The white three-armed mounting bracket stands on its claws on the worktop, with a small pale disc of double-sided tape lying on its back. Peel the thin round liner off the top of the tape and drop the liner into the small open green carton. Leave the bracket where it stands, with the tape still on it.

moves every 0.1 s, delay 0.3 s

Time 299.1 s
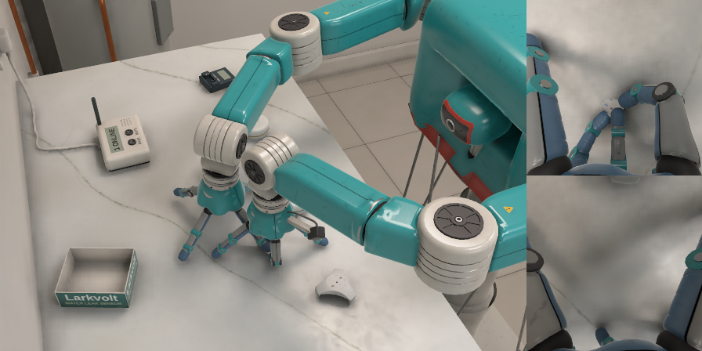C544 R481707427495600504580506440126t500395599i604500600m500604601r396500600e516651489 L504706412500600500514500401018t500516611i593500612m500485610r404500608e560648366

Li502500498
Rm500503496 Li502500498m500495504
Rm500503496 Li502500498
Rm500503495 Lt500501500i502500498
Li502500498
Rm500503495 Li502500498m500494504
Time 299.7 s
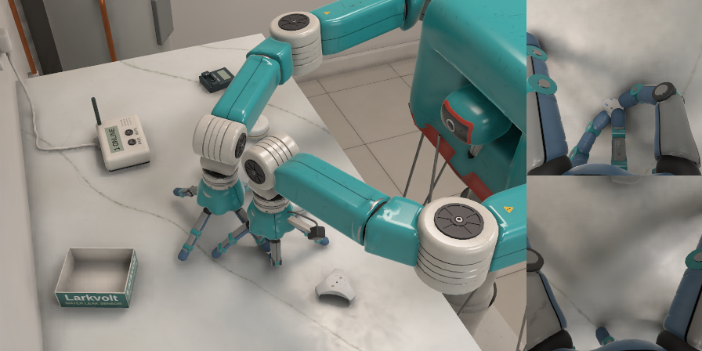C544 R480707427495600503580506440126t500395599i604500600m500603601r396500600e516651489 L504706412500600500514500401018t500516611i593500611m500485610r404500608e560648366

Li502500498
Rm500503495 Li502500498
Rm500504495 Lt500499500
Li504500497m500494505
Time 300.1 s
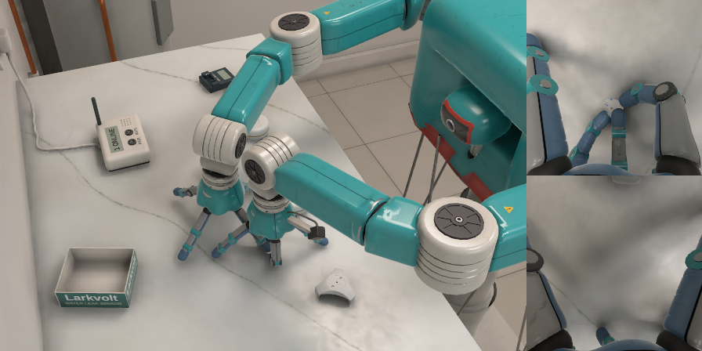C544 R480707427495600503580506440126t500395599i604500600m500604600r396500600e516651489 L504706412500600500514500401019t500517611i592500612m500485611r404500608e560648366

Rm500502497
Rm500502497 Li505500496m500493505
hold
Rm500501498
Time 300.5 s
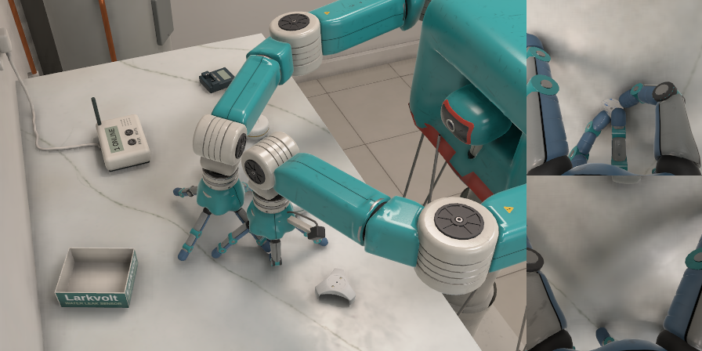C544 R480707427495600504580506440126t500395599i604500600m500604600r396500600e516651489 L504706412500600500514500401019t500516611i591500613m500485611r404500608e560648366

R502500501
hold
R502500502m500503497 L501503500
R502500502
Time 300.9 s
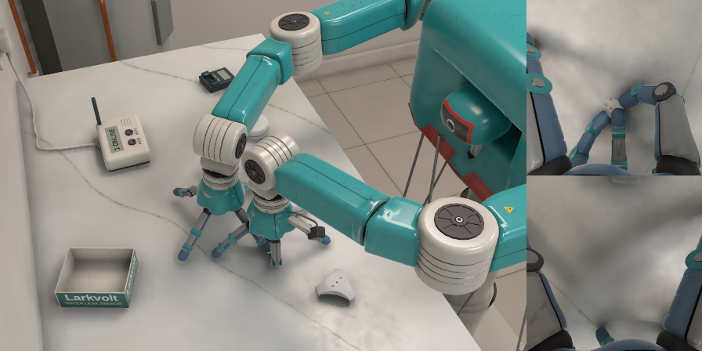C544 R480707427495600504580506440126t500395599i604500600m500604600r396500600e516651489 L504706412500600500514500401019t500516611i596500609m500484611r404500608e560648366

R501500503m500503496 Lm500493505
hold
R501499502
R501499502m500503496
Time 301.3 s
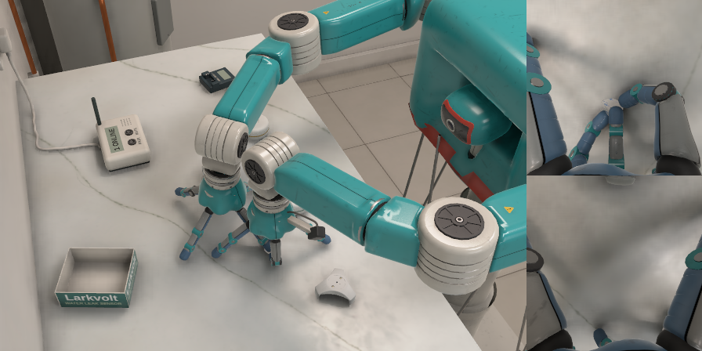C544 R481707427495600503580506440126t500395599i604500600m500604601r396500600e516652490 L504706412500600500514500401019t500516611i596500608m500484611r404500608e560648366

Lm500493505
hold
hold
Rm500503495
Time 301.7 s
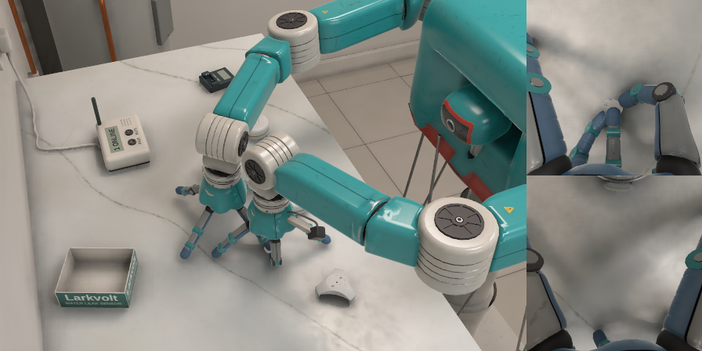C544 R481708428495600503580506440126t500395599i604500600m500604600r396500600e515652491 L504706412500600500514500401019t500516611i596500608m500484611r404500608e560648366

hold
hold
hold
hold
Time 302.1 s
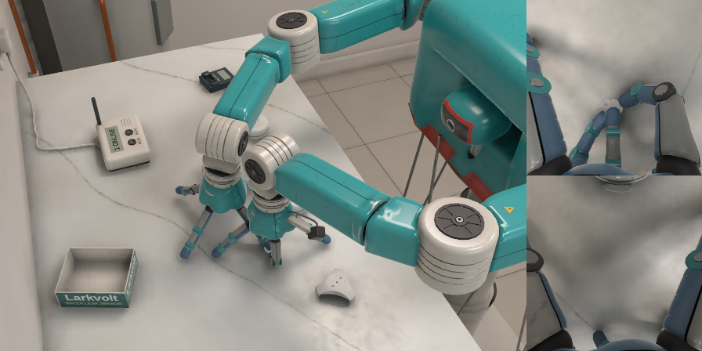C544 R481708428495600503580506440126t500395599i604500600m500605600r396500600e515652491 L504706412500600500514500401019t500516611i596500608m500484611r404500608e560648366

hold
R501499501
R501498502
Rm500503495
R500498502
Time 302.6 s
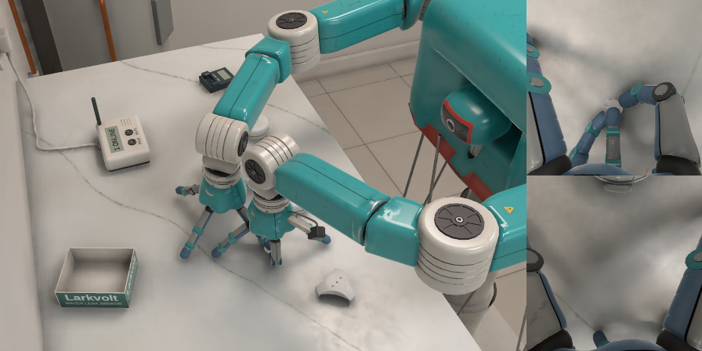C544 R481708428495600503580506440126t500395599i604500600m500605599r396500600e515652491 L504706412500600500514500401019t500516611i596500608m500483611r404500608e560648366

R500497502
hold
R500497501
R501497501 Lm500495505
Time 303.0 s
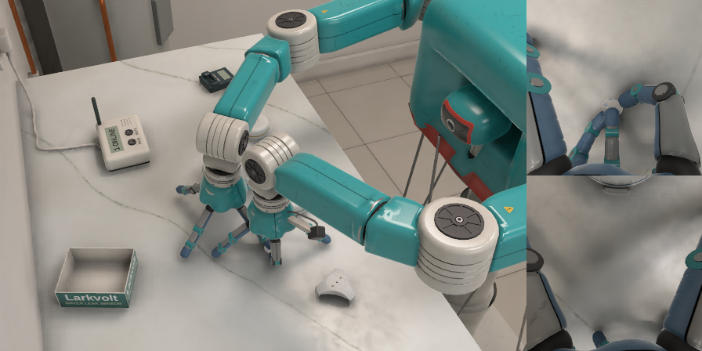C544 R481708429495600503579506440126t500395599i604500600m500605599r396500600e515652492 L504706412500600500514500401019t500516611i596500608m500483611r404500608e560648366

R501497501
hold
R500498500 Lm500496504
hold
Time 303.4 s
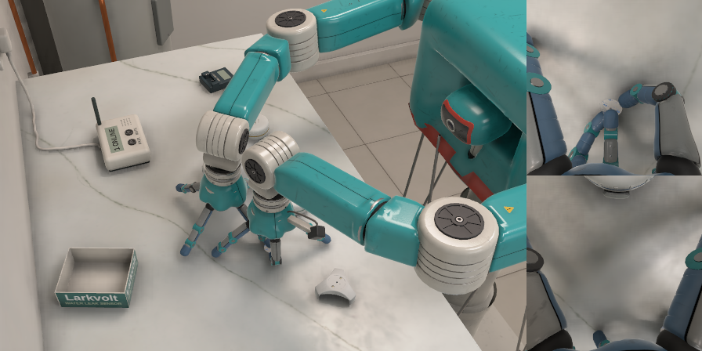C544 R481707429495600504579506440126t500395599i604500600m500605599r396500600e515651492 L504706412500600500514500401020t500516611i596500608m500482611r404500608e560648366

hold
Lm500496504
Lm500497504
hold
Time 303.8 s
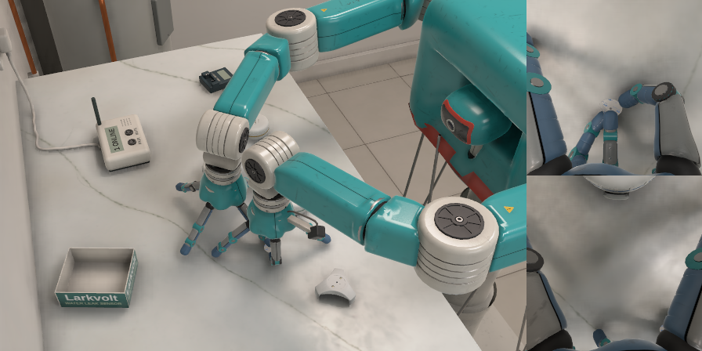C544 R481706429495600504580506440126t500395599i604500600m500605599r396500600e515651492 L503706412500600500514500401020t500516611i596500608m500482611r404500608e560648366

hold
hold
R500498499 Lm500497504
R500499498m500504494
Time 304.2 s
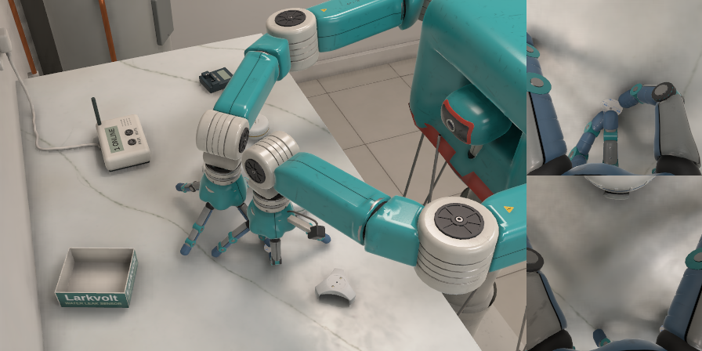C544 R481707429495600504580506440126t500395599i604500600m500605599r396500600e515651492 L503706412500600500514500401020t500516611i596500608m500483611r404500608e560648366

R500500498 Lm500497504
R500500498
R500501499 Lm500497504
R500501500
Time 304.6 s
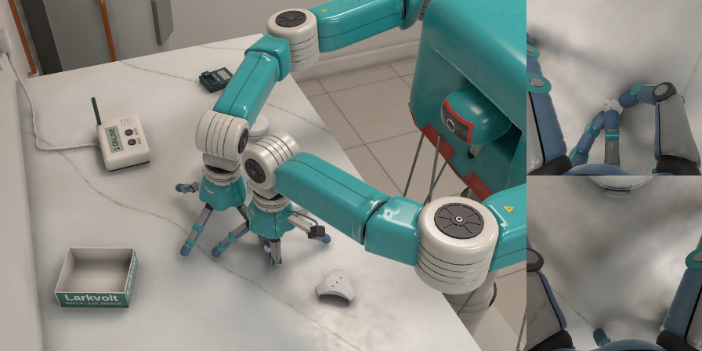C544 R481707429495600504580506440126t500395599i604500600m500605599r396500600e515651492 L503706412500600500514500401019t500516611i596500608m500483611r404500608e560648366

R500500501
R500499502 L501504498
R500499503 L501504497
R501499504
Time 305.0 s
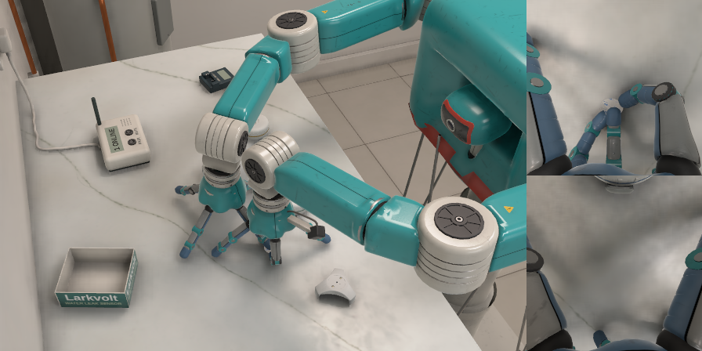C544 R481708428495600503580506440126t500395599i604500600m500605599r396500600e515652491 L503706412500600500514500401019t500516611i596500608m500484611r404500608e560648366

hold
R500499503 L500504496
R500499503
hold
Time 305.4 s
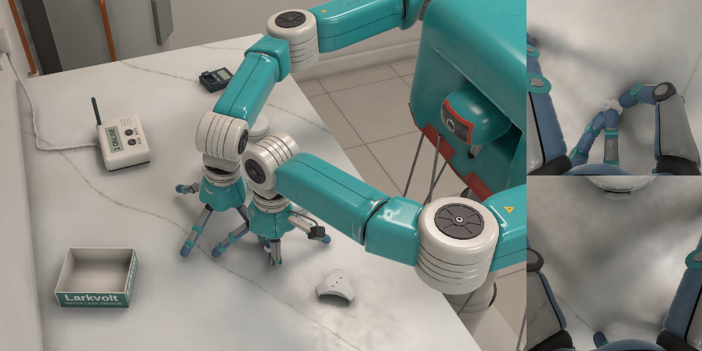C544 R481708429495600503579506439126t500395599i604500600m500605599r396500600e515652492 L503706412500600500514500401019t500516611i596500608m500483611r404500608e560648366

Lm500498504
hold
hold
hold
R500498502 Lm500499503
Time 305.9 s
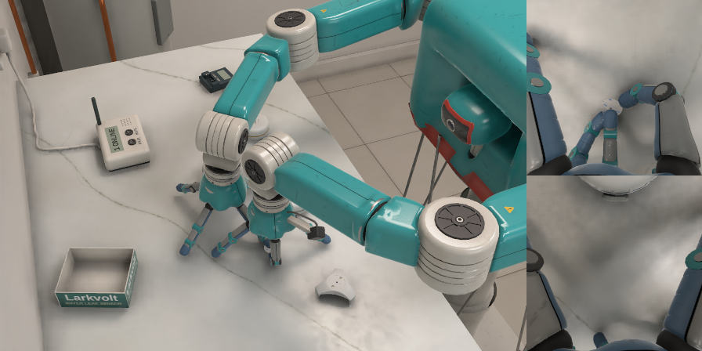C544 R481708429495600503579506439126t500395599i604500600m500605599r396500600e515652493 L503706412500600500514500401020t500516611i596500608m500483611r404500608e560648366

hold
R500497502
R500497503 Lm500500503
R500497502
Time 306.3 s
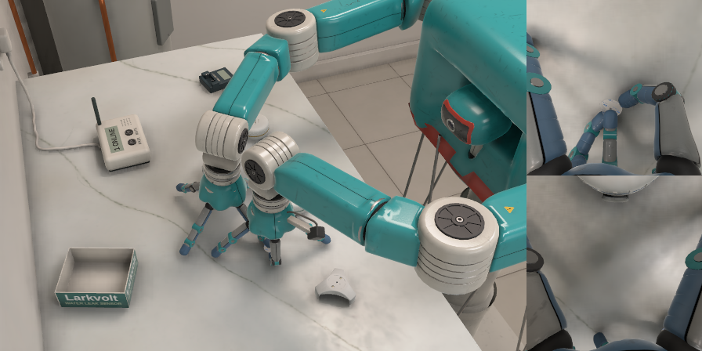C544 R481707430495600503579506439126t500395599i604500600m500605599r396500600e515652493 L503706412500600500514500401020t500516611i596500608m500482611r404500608e560648366

hold
hold
hold
Lm500501503
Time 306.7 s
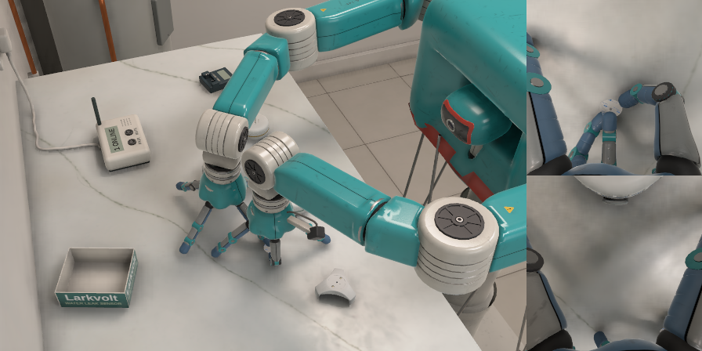C544 R481707430495600504579506439126t500395599i604500600m500605599r396500600e514652493 L503706412500600500514500401020t500516611i596500608m500482611r404500608e560648366

hold
hold
hold
hold
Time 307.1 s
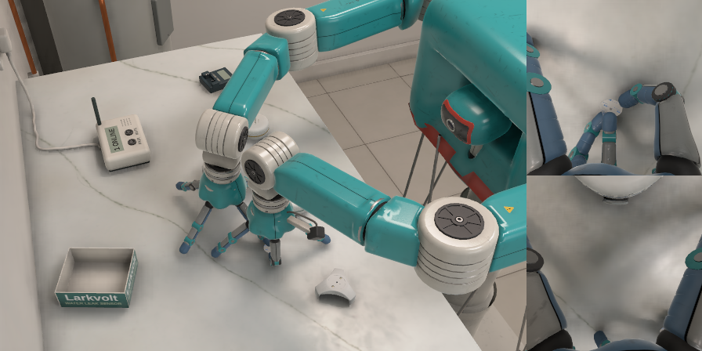C544 R481707430495600504579506439126t500395599i604500600m500605599r396500600e514652493 L503706412500600500514500401020t500516611i596500608m500483611r404500608e560648366

Lm500501503
hold
hold
hold
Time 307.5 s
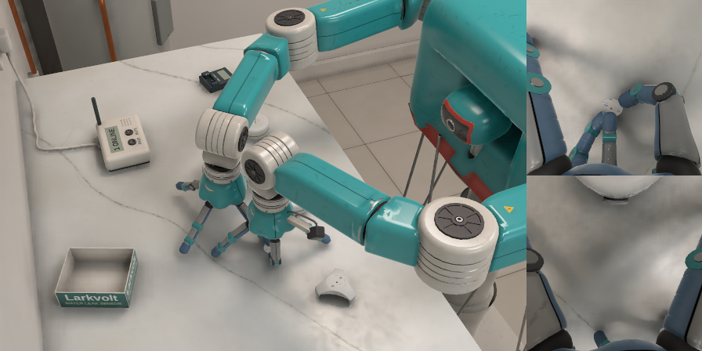C544 R481707430495600503579506439126t500395599i604500600m500605599r396500600e514652493 L503706412500600500514500401020t500516611i596500608m500483611r404500608e560648366

hold
hold
L501503496
R500499500 L501503497500500499500
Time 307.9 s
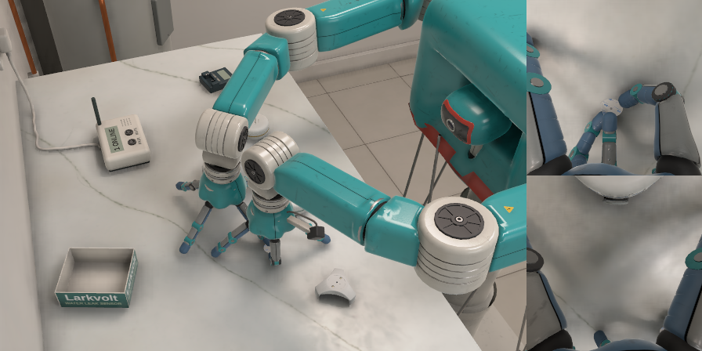C544 R481707430495600503579506439126t500395599i604500600m500605599r396500600e514652493 L503706412500600500514500401019t500516611i596500608m500483611r404500608e560648366

hold
R501499500 L501503497501500500500
R500499500
R500499499 L501503497500499500500
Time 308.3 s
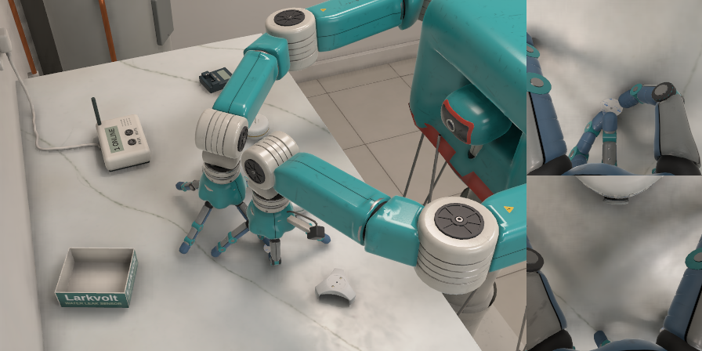C544 R481707430495600503579506439126t500395599i604500600m500605599r396500600e515652493 L503706412500600501513501401019t500516611i596500608m500483611r404500608e560648366

R500499499 L501503497500499500500
R500499499 L501503498501500500500m500500502
R500499499 L501502498501500500500
R501499499
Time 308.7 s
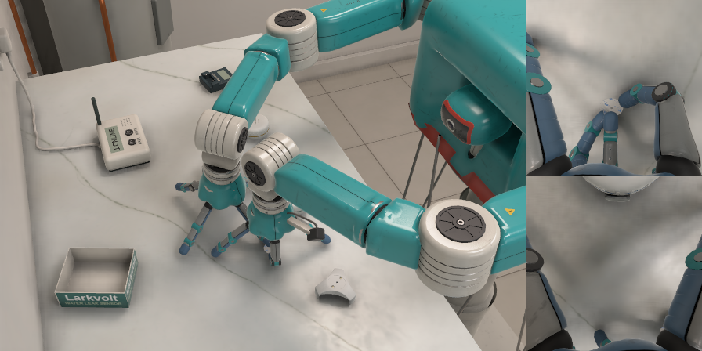C544 R481707429495600504579506439126t500395599i604500600m500605599r396500600e515652492 L503706412500600502513502401019t500516611i596500608m500484612r404500608e560648365

R501499499
R500498499
Rm500503495 Lm500499501
hold
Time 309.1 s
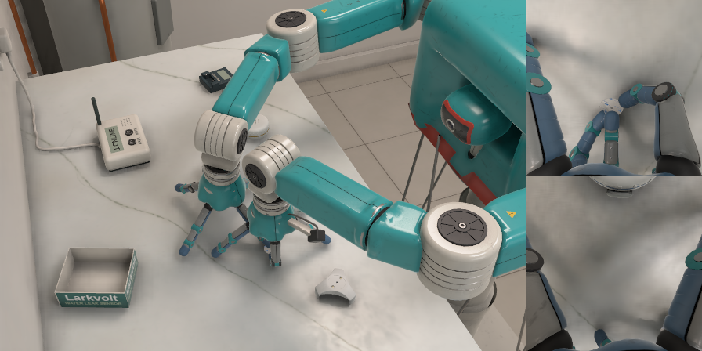C544 R481707429495600504579506440126t500395599i604500600m500605599r396500600e515651492 L503706412499600504513504401018t500516611i596500608m500484612r404500608e560648364

R501499500 L501502499
Lt500501500
Lm500498502
hold
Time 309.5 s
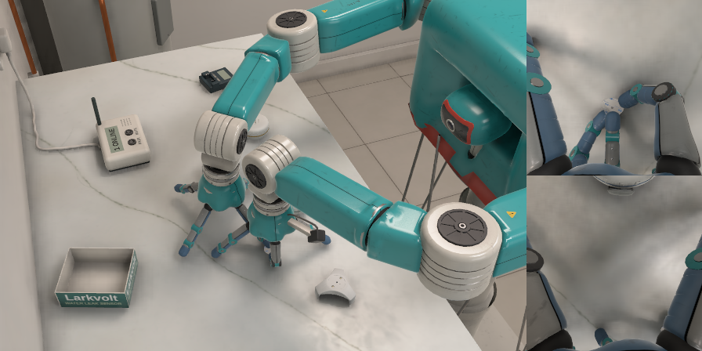C544 R481707428495600504580506440126t500395599i604500600m500605599r396500600e515651491 L503706412499600504513504401018t500516611i596500608m500485611r404500608e560648364

Lt500501501
hold
hold
R500499500 Lm500497502
